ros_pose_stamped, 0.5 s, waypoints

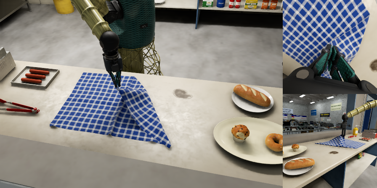R 731 -477 138, 1 1 -100, 23 97 1, 3. Camera 1691 -840 940, -67 35 -66, 51 86 -6
pose: {position: {x: 0.7312, y: -0.4770, z: 0.1377}, orientation: {x: 0.117, y: 0.993, z: 0.004, w: 0.003}}
gripper: {position: 0.0029}

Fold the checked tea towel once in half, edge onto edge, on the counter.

pose: {position: {x: 0.6332, y: -0.5382, z: 0.1210}, orientation: {x: 0.176, y: 0.984, z: 0.000, w: 0.001}}
gripper: {position: 0.0059}
